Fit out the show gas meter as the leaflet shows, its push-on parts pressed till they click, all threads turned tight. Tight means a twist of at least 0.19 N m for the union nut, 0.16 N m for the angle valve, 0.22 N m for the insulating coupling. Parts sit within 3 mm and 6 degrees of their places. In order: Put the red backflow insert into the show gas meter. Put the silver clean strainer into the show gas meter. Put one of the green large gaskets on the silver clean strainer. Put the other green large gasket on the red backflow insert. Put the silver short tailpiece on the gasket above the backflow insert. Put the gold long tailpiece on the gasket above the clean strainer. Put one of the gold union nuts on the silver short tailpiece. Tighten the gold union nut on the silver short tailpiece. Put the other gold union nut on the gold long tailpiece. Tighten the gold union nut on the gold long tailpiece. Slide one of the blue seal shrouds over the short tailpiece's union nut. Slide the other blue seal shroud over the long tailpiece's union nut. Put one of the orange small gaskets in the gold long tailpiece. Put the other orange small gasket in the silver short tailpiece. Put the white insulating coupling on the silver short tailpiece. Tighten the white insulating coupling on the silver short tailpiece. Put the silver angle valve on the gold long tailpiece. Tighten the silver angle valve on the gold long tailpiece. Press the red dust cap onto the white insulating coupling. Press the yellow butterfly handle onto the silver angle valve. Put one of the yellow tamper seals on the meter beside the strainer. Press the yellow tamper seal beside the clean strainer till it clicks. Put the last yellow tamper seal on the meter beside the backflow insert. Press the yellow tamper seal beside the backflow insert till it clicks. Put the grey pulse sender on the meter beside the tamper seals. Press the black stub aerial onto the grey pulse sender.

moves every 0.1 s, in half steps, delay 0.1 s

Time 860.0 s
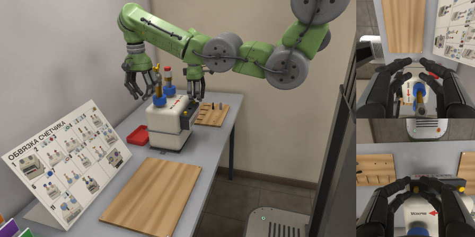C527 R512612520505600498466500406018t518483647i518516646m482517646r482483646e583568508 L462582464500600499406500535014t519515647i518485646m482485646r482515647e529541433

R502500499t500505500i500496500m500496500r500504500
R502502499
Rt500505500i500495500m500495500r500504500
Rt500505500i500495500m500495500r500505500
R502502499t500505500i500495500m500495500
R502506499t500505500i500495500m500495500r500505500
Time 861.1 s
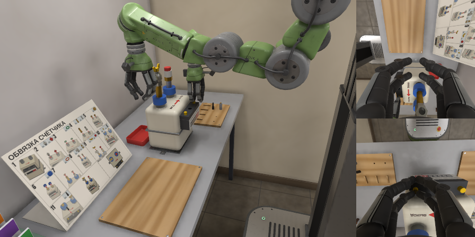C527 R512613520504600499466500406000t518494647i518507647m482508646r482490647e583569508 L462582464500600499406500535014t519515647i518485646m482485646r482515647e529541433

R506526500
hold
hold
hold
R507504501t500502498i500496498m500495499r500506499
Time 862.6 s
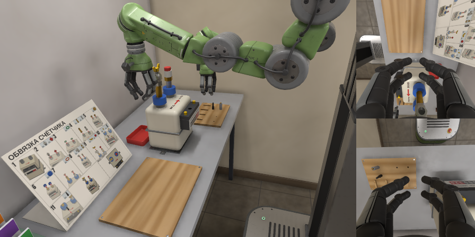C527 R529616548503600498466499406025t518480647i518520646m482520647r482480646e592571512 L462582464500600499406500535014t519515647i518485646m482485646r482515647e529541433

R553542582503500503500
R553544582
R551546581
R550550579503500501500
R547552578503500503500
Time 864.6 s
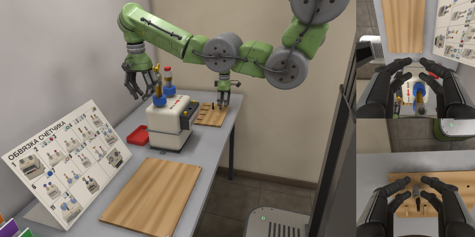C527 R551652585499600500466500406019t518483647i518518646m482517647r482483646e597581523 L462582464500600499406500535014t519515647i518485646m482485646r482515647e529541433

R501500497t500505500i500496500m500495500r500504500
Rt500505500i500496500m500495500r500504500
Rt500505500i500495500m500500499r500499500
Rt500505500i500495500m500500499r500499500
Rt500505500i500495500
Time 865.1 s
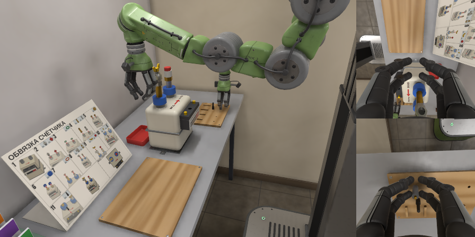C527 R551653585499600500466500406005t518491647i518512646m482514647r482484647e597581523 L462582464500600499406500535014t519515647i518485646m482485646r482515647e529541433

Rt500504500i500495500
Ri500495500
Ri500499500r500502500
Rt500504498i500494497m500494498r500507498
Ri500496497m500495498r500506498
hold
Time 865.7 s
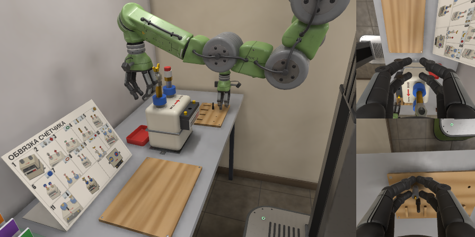C527 R551653585499600500466500406000t518495647i518508647m482514646r482484647e597581523 L462582464500600499406500535014t519515647i518485646m482485646r482515647e529541433

Ri500496498
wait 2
R500480496
R496460491
R487444473
R476436453
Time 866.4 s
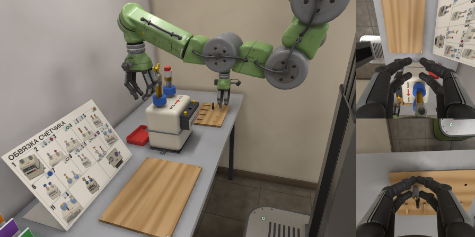C527 R551649585499600500465500406000t518495646i518508646m482514646r482485646e597581522 L462582464500600499406500535014t519515647i518485646m482485646r482515647e529541433

R468434438
R462436429
R460438424
R460442424t500502499
R459444422
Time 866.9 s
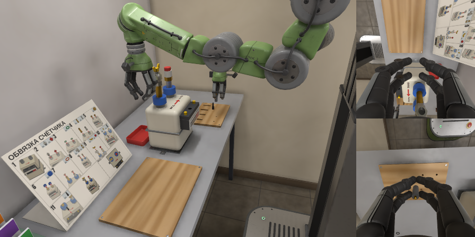C527 R542632569499600501465501406000t518495646i518508646m482514646r482485646e599578515 L462582464500600499406500535014t519515647i518485646m482485646r482515647e529541433

R456444421
R456446419i500496499
R458450418
R458452418
R455452417i500496498
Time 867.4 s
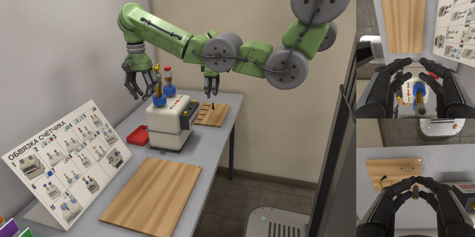C527 R530617548499600501465501406000t518495646i518508646m482513646r482485646e596574511 L462582464500600499406500535014t519515647i518485646m482485646r482515647e529541433

R454454415
R456458414
R456462414
R454466415
R455474417
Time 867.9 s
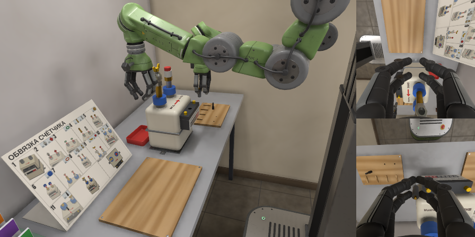C527 R518606525500600501465501406000t518495646i518508646m482513646r482485646e589569508 L462582464500600499406500535014t519515647i518485646m482485646r482515647e529541433

R459486422
R468502438
R481518458
R492528480
R500532494
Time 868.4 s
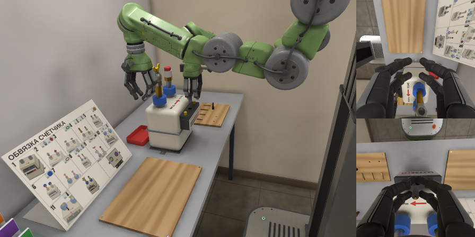C527 R508605507500600501465501406000t518495646i518508646m482513646r482485646e581568504 L462582464500600499406500535014t519515647i518485646m482485646r482515647e529541433

R502520499
Ri500497499
hold
hold
R503500501
R503502503
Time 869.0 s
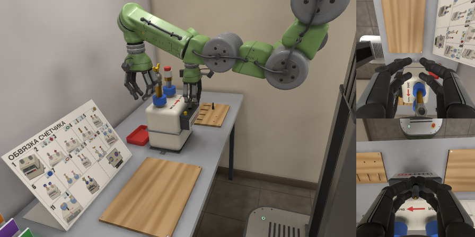C527 R507609506499600500466500406000t518495646i518508646m482513646r482485646e581571503 L462582464500600499406500535014t519515647i518485646m482485646r482515647e529541433

R503506501
R502506499e502496499 Le498502501
R502506499
R504508498
R502508499
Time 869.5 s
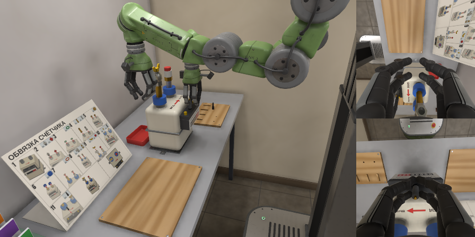C527 R507611506500600500465500406000t518495646i518508646m482513646r482485646e581571503 L462582464500600499406500535014t519515647i518485646m482485646r482515647e529541433

R502508499
R503508501
R503508501
R502506499
R502506499
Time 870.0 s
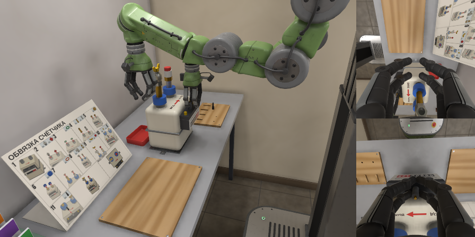C527 R507613506499600500465500406000t518495646i518508646m482513646r482485646e582573503 L462582464500600499406500535014t519515647i518485646m482485646r482515647e529541433

R502508499
R503508501
hold
hold
Rt500502499
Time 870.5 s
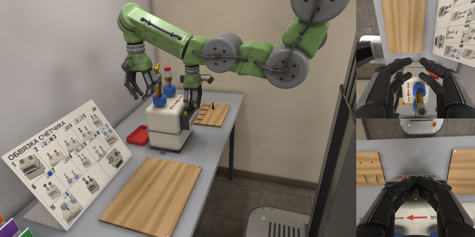C527 R507615506499600500466500406000t518495646i518508646m482514646r482485646e582573503 L462582464500600499406500535014t519515647i518485646m482485646r482515647e529541433

R502498499t500498499i500500499m500498499r500502499
Rt500490500i500507500m500502500r500498500
Rt500486500i500512500m500505500r500496500
Rt500488501i500511501m500506501r500495501
hold
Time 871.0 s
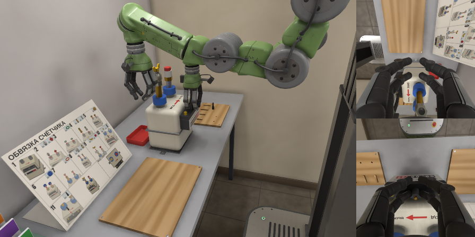C527 R507615506499600500466500406016t518484646i518515646m482517646r482483646e582573503 L462582464500600499406500535014t519515647i518485646m482485646r482515647e529541433

Rt500498500i500502500m500502500r500498500
R502494499
R502478499
R503460501t500501500i500499500m500499500r500502500
R504450505i500500501r500501500
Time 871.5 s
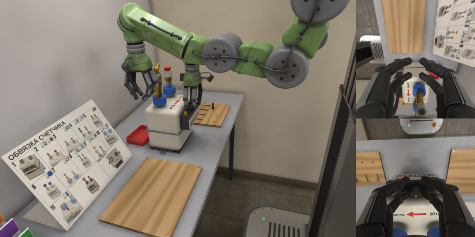C527 R507612506499600500466500406023t518480646i518519646m482519646r482480646e582573503 L462582464500600499406500535014t519515647i518485646m482485646r482515647e529541433

R507446512
R513456531
R518474555500502500500
R523496577499504498500i500500499
R529512592501506497500
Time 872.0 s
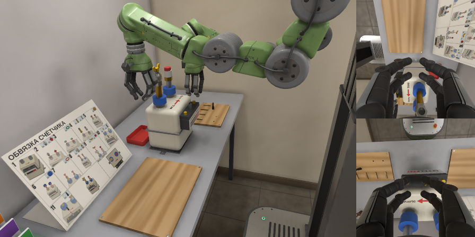C527 R510602515499600500465500406022t518481646i518519647m482519646r482481647e583566505 L462582464500600500406500535014t519515647i518485646m482485646r482515647e529541433

R531524597502506499500
R531530597500506500500
R531536595500506500500
R530540594502506499500
R528542590503506501500
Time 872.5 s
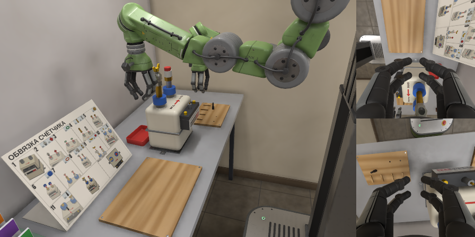C527 R518610542500600499460499409022t518481647i518519646m482519646r482481647e586569513 L462582464500600499406500535014t519515647i518485646m482485646r482515647e529541433

R527544591503506501500
R528546590502506499500
R528548588502506499500
R528550588503506501500
R527552586503506501500
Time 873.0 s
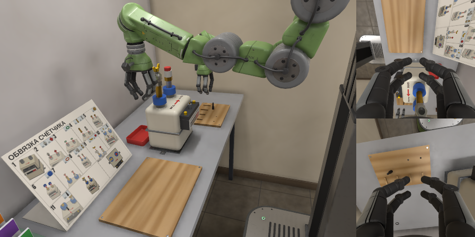C527 R525623566500600499455499411022t518481647i518519646m482519646r482481647e586574521 L462582464500600499406500535014t519515647i518485646m482485646r482515647e529541433

R526554584503506501500
R525558581503506501500
R522556569
R519552557503502501500
R513546536503502501500
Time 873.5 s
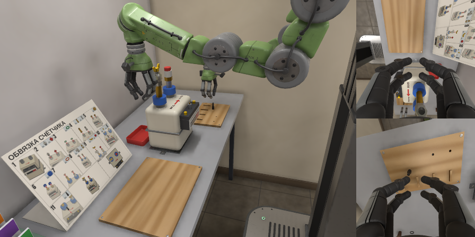C527 R532639588500600499451499413022t518481647i518519646m482519646r482481647e585575531 L462582464500600499406500535014t519515647i518485646m482485646r482515647e529541433

R504536516
R502518504
hold
hold
hold
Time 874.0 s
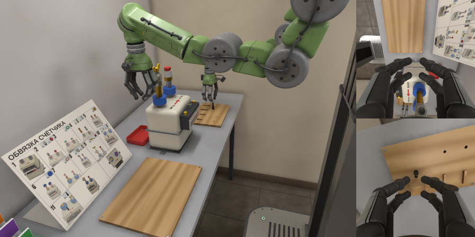C527 R533645592500600500450500413022t518481647i518519646m482519646r482481647e584575534 L462582464500600499406500535014t519515647i518485646m482485646r482515647e529541433

hold
R500516496e498514501
R500532496
R501532497
R500522500
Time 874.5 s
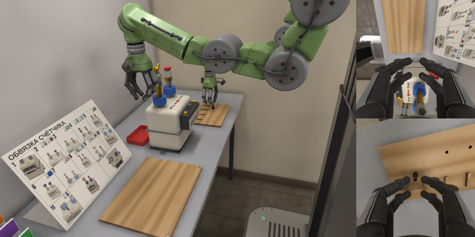C527 R533650592500600500450500413022t518481647i518519646m482519646r482481647e584578534 L462582464500600499406500535014t519515647i518485646m482485646r482515647e529542433

R503520497
R501512497t500503500i500498500m500498500r500503500
R501508497t500505500i500496500m500496500r500505500
R501506497m500496500
Rt500505500i500496500m500496500r500505500
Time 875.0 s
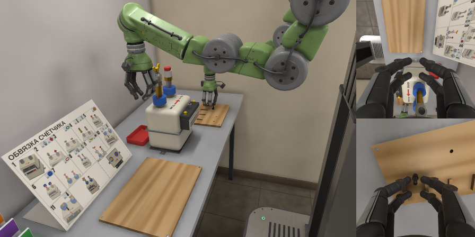C527 R533654591500600500450500413016t518485647i518517646m482516646r482484647e584578535 L462582464500600499406500535014t519515647i518485646m482485646r482515647e529542433

Rt500505500i500496500m500495500r500505500
R502498499t500505500i500496500r500505500
Rt500505500i500496500m500495500r500505500
Rt501500500i500501500m500495500r500505500
Rt500499500m500495500r500505500
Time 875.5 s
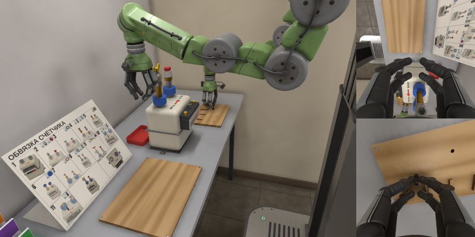C527 R533654592500600500450500413007t518491647i518514647m482510646r482491647e584578535 L462582464500600499406500535014t519515647i518485646m482485646r482515647e529542433

Rm500495500r500504500
Rt500506498i500492498m500494498r500506497
Rt500515493i500479491m500482490r500519489
Rt500523488i500468483m500471481r500530480
R501494497t500524486i500466480m500468478r500532478
R501476497m500469479
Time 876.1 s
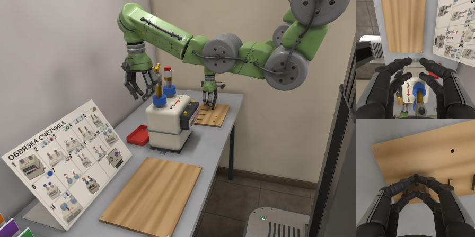C527 R533655592500600500450500413004t519492646i518512646m482506646r482495646e584578535 L462582464500600499406500535014t519515647i518485646m482485646r482515647e529542433

R500454494
R493428483500498500500t500521488i500471483m500472482r500528482
R489412468500496500500t500523486i500468480m500469479r500531479
R482408451500496500500
R473414435499494498500t500523487
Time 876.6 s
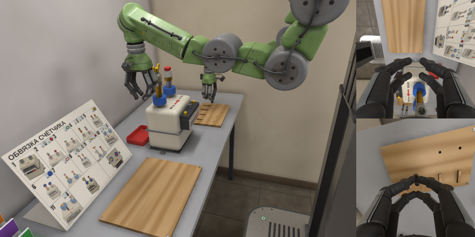C527 R531640588499600501451500413002t519493646i518511646m482505645r482496645e585577531 L462582464500600499406500535014t519515647i518485646m482485646r482515647e529542433

R467420425499494498500
R466428417497494499500
R464434413497494499500
R463440409497494499500
R461444406497494499500
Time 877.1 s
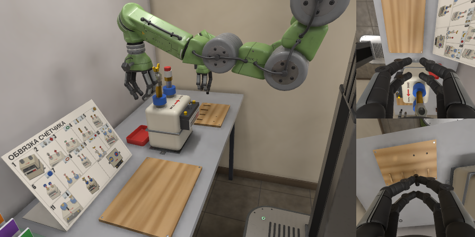C527 R523620569499600501456501410002t519493646i518511646m482505645r482496645e584574523 L462582464500600499406500535014t519515647i518485646m482485646r482515647e529542433

R460450404497494499500
R460454404499494498500
R460458402499492498500
R458460398498492501500
R459464400498494501500t500520489i500470483m500473482r500528482
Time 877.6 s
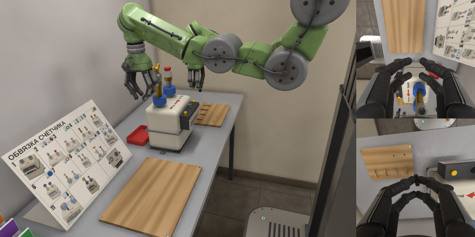C527 R512607543500600501461501408002t519493646i518511646m482505645r482496645e580569515 L462582464500600499406500535014t519515647i518485646m482485646r482515647e529542433

R459470400498494501500t500517491i500473485m500476485r500525485
R459476400498494501500t500519490i500472484m500474484r500527483
R464488409t500521488i500469481m500471481r500530480
R471498425t500522487i500467480m500469480r500531479
R483512453
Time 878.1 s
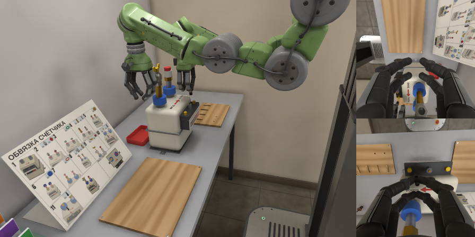C527 R500600517500600501466501406002t519493646i518511646m482505645r482496645e572565507 L462582464500600499406500535014t519515647i518485646m482485646r482515647e529542433

R493522479
R500518494t500520489i500470483m500473483r500528482
Rt500514493i500479489m500481489r500520489e509462501
Rt500509496i500485493m500487493r500514493
Re509456501
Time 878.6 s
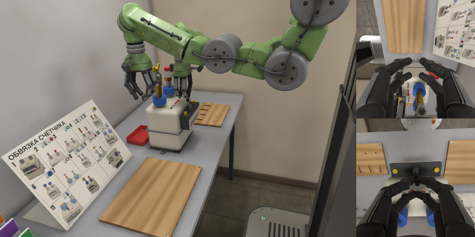C527 R497604510500600500466500406002t519493646i518511646m482505645r482495645e570567505 L462582464500600499406500535014t519515647i518485646m482485646r482515647e529542433

Rm500486493
Rt500511495
R504498500
R508500499
R509500496
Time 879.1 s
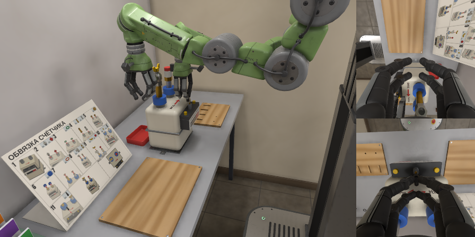C527 R498604510500600500466500406004t519492646i518512646m482506646r482496646e571567505 L462582464500600499406500535014t519515647i518485646m482485646r482515647e529542433

R509500496
R507500497
R506502498
R504504498
R503504501
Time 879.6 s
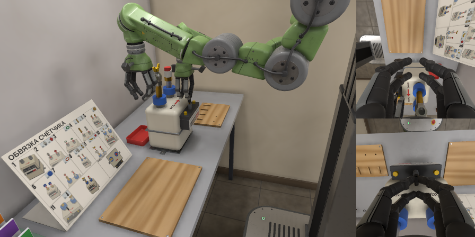C527 R499604509499600500466500406004t519492646i518512646m482506646r482496646e572568505 L462582464500600499406500535014t519515647i518485646m482485646r482515647e529542433

R503504501
R503506501
R502506499
R502506499
R502506499
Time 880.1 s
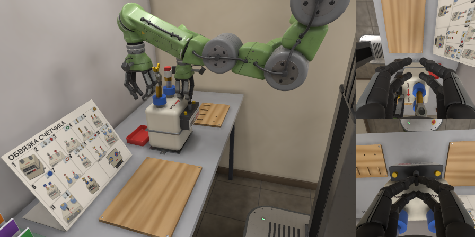C527 R499606510500600500466500406004t519492646i518512646m482506646r482496646e572569505 L462582464500600499406500535014t519515647i518485646m482485646r482515647e529542433

R502506499
R504508500t500512494i500482492m500484492r500516492
R504510500t500515493i500479490m500480490r500519490
R504514500t500517491i500476488m500477487r500522487
R504516500t500519490i500473485m500474484r500525484
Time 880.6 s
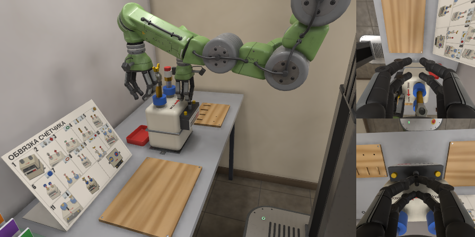C527 R499607509499600500466500406003t519493646i518512646m482506646r482496646e572570505 L462582464500600499406500535014t519515647i518485646m482485646r482515647e529542433

R505518502t500520489i500470483m500472482r500528482
R505520502t500522487i500467480m500469479r500531479
R507522501i500468481
R503500503m500469480
hold
